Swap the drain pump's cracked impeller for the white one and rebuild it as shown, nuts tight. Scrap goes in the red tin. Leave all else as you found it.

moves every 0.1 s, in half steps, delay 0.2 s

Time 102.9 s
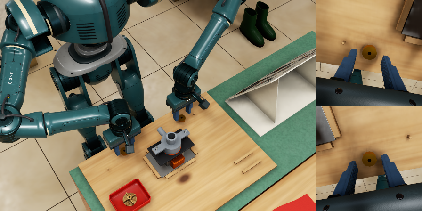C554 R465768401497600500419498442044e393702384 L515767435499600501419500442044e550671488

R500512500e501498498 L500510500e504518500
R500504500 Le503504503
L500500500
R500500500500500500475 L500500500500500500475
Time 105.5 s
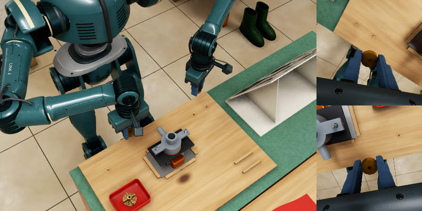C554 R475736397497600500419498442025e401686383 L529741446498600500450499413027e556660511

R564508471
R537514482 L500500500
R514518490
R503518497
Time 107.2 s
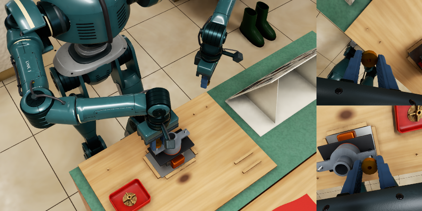C554 R493740390498600500419498442025e418688388 L534737449497600500462499408027e557660518

R500512500
R500510500
R500510500
R500510500
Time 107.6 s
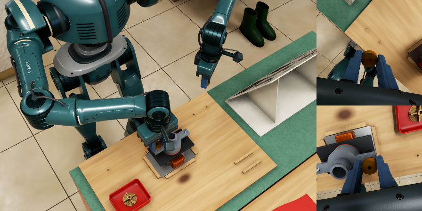C554 R493743390497600500419498442025e418689388 L534737449497600500462499408027e557660518

R500512500
R500510500
R500508500
hold
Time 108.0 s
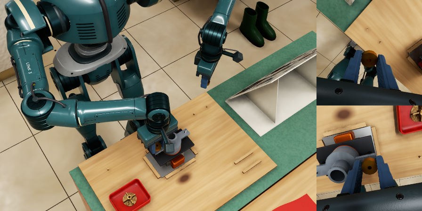C554 R493745390497600500419498442025e418690388 L534737449497600500462499408027e557660518

hold
R500500500500544500500
R497502501500588500500
R497502501500606500500
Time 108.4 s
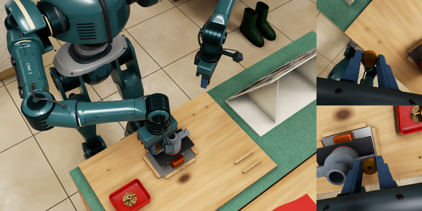C554 R493746390498600500412498452025e418691388 L534737449497600500462499408027e557660518

R499502502500608500500
R499502502500610500500
R499502502500610500500
R501500503500608500500
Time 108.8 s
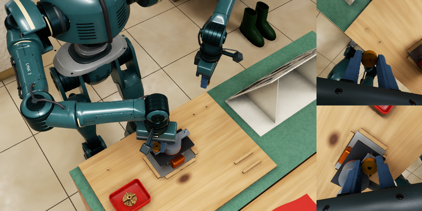C554 R493746390498600502402498520025e417691387 L534737449498600500462499408027e557660518

R502500501500608500500
R504500501500610500500
R504500501500610500500
R504500501500608500500
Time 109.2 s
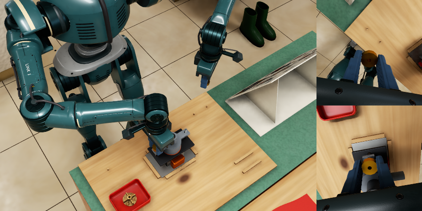C554 R492746390500600502447498585025e417692387 L534737449498600500462499408027e557660518

R504500501500608500500
R504500500500610500500
R505502498500610500500
R505502498500610500500
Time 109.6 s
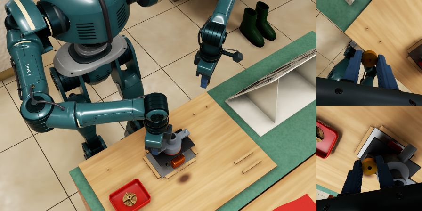C554 R492746390502600502524498597025e417693387 L534737449498600500462499408027e557660518

R503502497498608499500
R503502497498608499500
R503502497500610500500
R503502497500610500500e502500501
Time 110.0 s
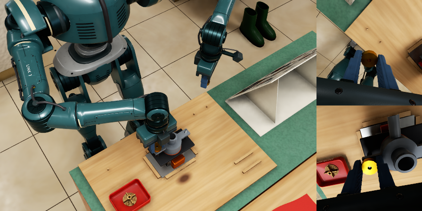C554 R492746390502600500587498550025e418694388 L534737449498600500462499408027e557660518

R501502496500610500500
R502502494500610500500
R500502494500610500500
R500502496500610500500
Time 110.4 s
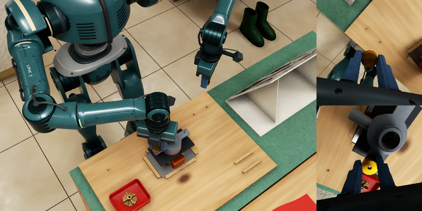C554 R493746391502600499596498471025e418694388 L534737449497600500462499408027e557660518

R500502496500602500500
R498502495500564500500
R497502497500524500500
hold
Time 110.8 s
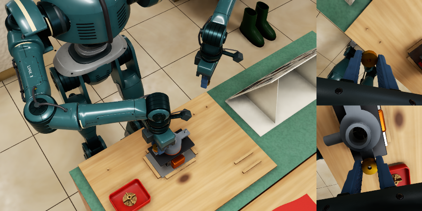C554 R493746391500600498550498414025e418695388 L534737449497600500462499408027e557660518

hold
R500500500500500500500
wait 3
R496500499500496500515
R497502497500484500512
